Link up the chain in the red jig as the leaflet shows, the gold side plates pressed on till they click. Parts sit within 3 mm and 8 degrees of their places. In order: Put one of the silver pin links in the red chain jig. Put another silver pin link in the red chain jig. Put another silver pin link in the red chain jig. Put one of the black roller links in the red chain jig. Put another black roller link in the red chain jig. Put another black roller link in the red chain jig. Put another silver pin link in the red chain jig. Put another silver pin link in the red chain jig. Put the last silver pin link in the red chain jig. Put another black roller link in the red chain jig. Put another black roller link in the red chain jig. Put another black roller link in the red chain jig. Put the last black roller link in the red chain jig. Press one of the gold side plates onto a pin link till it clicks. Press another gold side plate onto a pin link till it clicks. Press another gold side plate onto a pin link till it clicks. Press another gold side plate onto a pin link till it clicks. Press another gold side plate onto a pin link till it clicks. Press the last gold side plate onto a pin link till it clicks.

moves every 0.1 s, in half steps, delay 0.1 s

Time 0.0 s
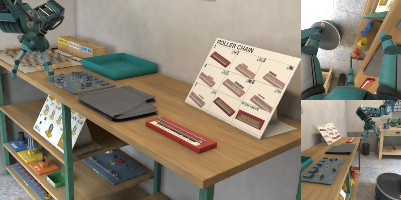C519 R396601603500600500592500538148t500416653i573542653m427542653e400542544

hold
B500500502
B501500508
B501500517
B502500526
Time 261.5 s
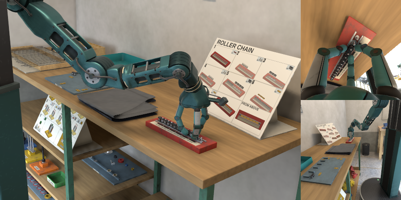C519 R537628539500600500421500439026t500479653i518510653m481511652e461583547

R500456500
R500452500
R499466501
hold
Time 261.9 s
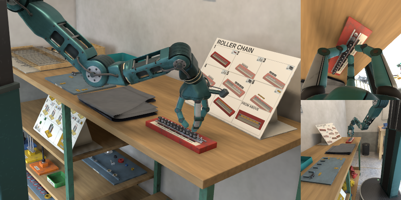C519 R537620539500600500421500439026t500479653i518510653m481511652e462581547

Ri500500499
hold
hold
R484496523500494500500t500506500i496498500m504498500
R466492548500488500500
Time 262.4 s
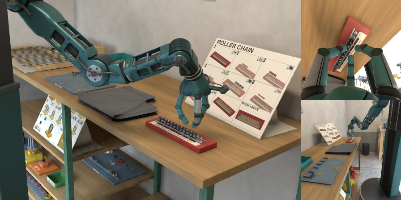C519 R537619539500600500421500439026t500479653i518510652m481511652e463581547

R448492575500484500500t500506500m504498500
R437494589500482500500t500501500i499499500
R432498598501482501500t500507497i492496496m508496496
R432498598501482501500t500501500i498499500m502499500
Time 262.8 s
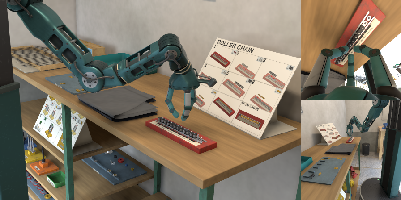C519 R527617553501600499428500431016t500485653i514508652m485509652e456589553

R433500596501482501500t500504498i495497498m504498498
R432500595500482503500t500508496i491495495m509495495
R432500595500482503500t500498500i501501501m499501501
R433500596501482501500t500496502
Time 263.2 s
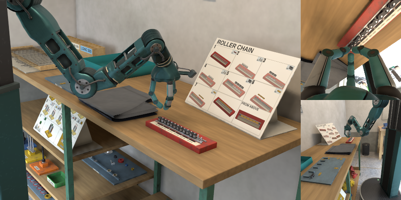C519 R513617573501600500437500422005t500490650i509505650m490506650e447597563

R433502596501482501500
R432502595501482501500
R432502595501482501500
R433500596501482501500
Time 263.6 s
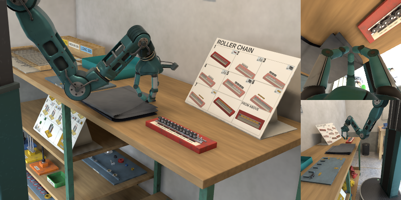C519 R499617593500600500448500414011t500486652i512507652m488507652e439602571

R433502596501482501500
R432502595500482500500
R432502595500482500500
R433502594501482501500
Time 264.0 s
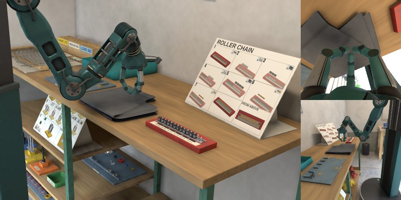C519 R484617613500600500460500408012t500486652i512507652m488507652e432604579

R433502594501482501500
R433502596501482501500
R433502596501482501500
R433504596501482501500
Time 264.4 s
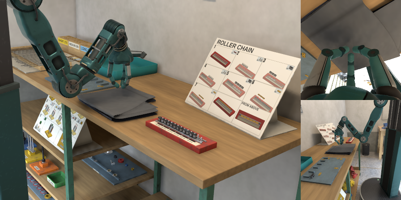C519 R470618633500600499472500404012t500486652i512507652m488507652e426605586

R433504594500482500500
R433502594501482499500
R432502595503482500500
R432504595501482501500
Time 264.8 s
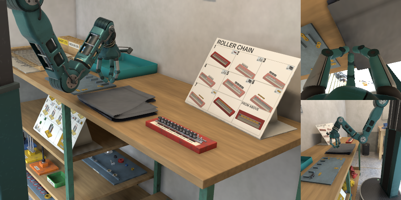C519 R456618653501600499485499401012t500486652i512507652m488507652e422603595

R434504595501482501500
R433504596501482501500
R432504595501482501500
R433504594503482500500
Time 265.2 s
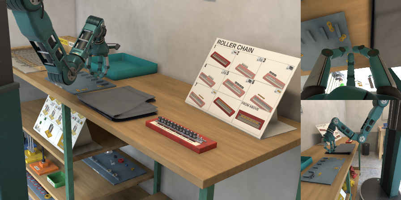C519 R442619673500600499498499400012t500486652i512507652m488507652e418599606

R433504594503482500500
R434506595501482499500
R433506596500482500500
R433506596501482501500
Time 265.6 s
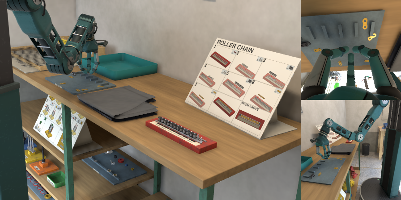C519 R427621693500600499511499401012t500486652i512507652m488507652e414592618

R434506595503482500500
R436508594503482500500
R443508583503484500500
R454508569504486501500
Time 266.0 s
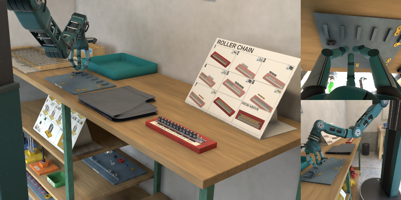C519 R413622712500600499524498403012t500486652i512507652m488507652e408579632

R469508547504490501500
R485506527
R495502511501498501500
hold
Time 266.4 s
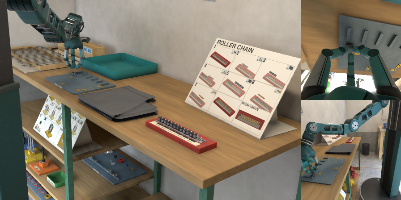C519 R405624723500600500532499405012t500486652i512507652m488507652e405567641

hold
hold
hold
hold
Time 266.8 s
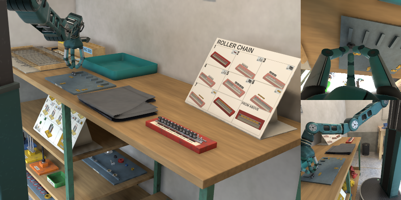C519 R405624724500600500532500405012t500486652i512507652m488507652e406566641

hold
R501512501500498500500
R501524501
R501526501500498500500
R501520501
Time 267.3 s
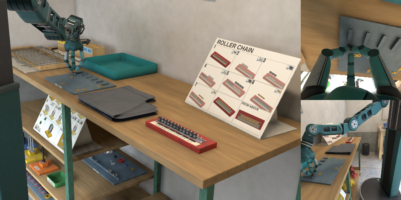C519 R405627724500600500533500406012t500486652i512507652m488507652e406565641

R500512500
R500506500
hold
R500500500
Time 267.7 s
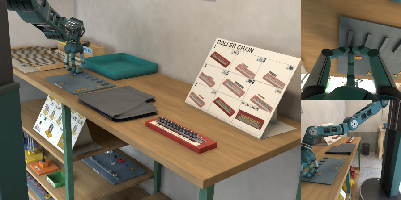C519 R406629724500600500533500406012t500486652i512507652m488507652e406564642

hold
Rt500505500i496498500m503498500
hold
Rt500505500m504498500
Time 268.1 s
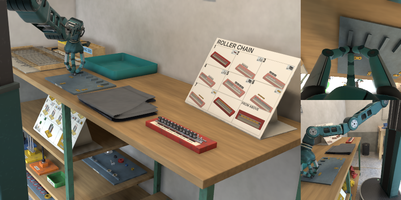C519 R405629724500600500533500406009t500488653i511506652m488507652e406564642

Rt500505500i498499500m504498500
Rt500502499i497498499m503498499
Rt500505497i494496496m506497496
hold
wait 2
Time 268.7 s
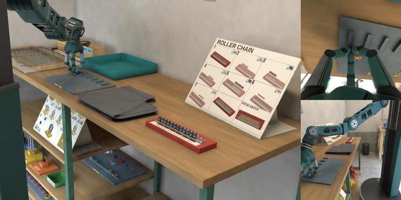C519 R405629724500600500533500406006t500490653i510506653m489506653e406564642

R500492500
R500482500
R500470500
R500468497500498500500
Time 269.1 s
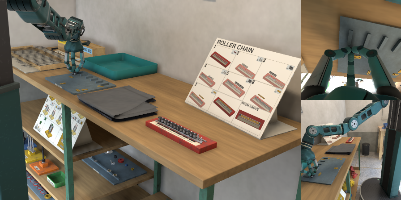C519 R406628724500600500533500406006t500491652i510506653m489506652e406565642

R503476494500488500500
R505488491500478500500
R511498486500470500500
R514500483500466500500
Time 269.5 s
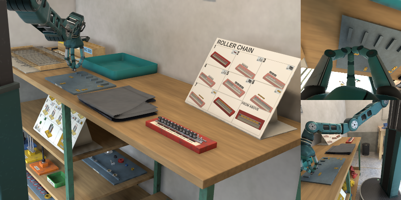C519 R406623723500600500541500409006t500491652i510506653m489506652e407566641

R515500478500466500500
R512498478500466500500
R512500478500466500500
R514500480500466500500
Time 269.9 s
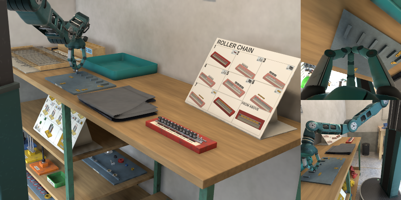C519 R409623719500600500562500421006t500491652i510506653m489506652e410568639

R514500480499464501500
R514500480499464501500
R514500477499466501500
R512500478499466499500
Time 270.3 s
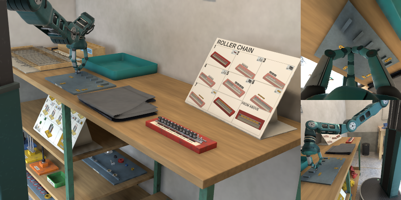C519 R412623715500600501580500440006t500491652i510506652m489506652e413568639

R512500481499470499500
R510500484500474500500
R507502490499482501500
R504504493499490501500
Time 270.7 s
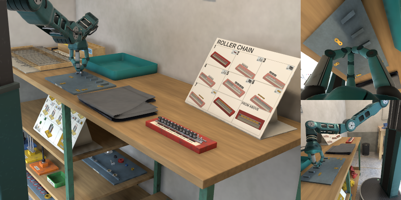C519 R414623711500600501591500459006t500491652i510506652m489506652e416568639

R501516499500496500500
R500532497
R499532499
R500522500
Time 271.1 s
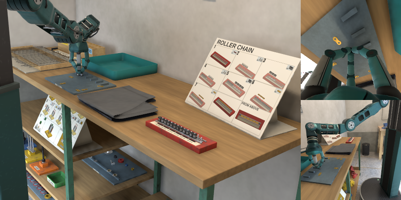C519 R414627710500600500593500463006t500491652i510506652m489506652e416567639

R501510501500500500500
Rt500503498
Rt500499499i498499498m503498498
Rt500492500i504502499m497502499
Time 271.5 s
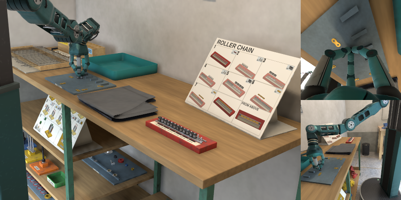C519 R414629710500600500593500463006t500491652i510506652m489506652e416566639

Rt500488501i508505500m493504500
Rt500489501i509505501m492505501
Ri507504501
hold
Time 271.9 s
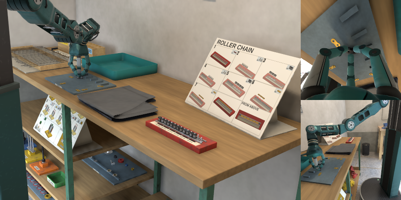C519 R415630710500600500593500463021t500481652i516509652m484509652e416567639

Rt500499500
R500498500
R500490500
R500482500
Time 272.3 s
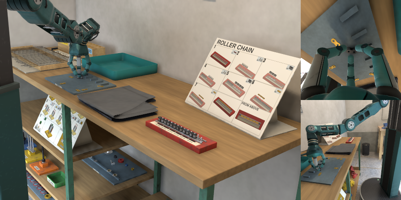C519 R415629710500600500593500463028t500478652i519511653m481511653e416567639

R500476500
R499478499500502500500i499499500m501499500
R499486499500512500500t500504499i495497498m505497498
R499494499500522500500t500501500i499500500m501500500
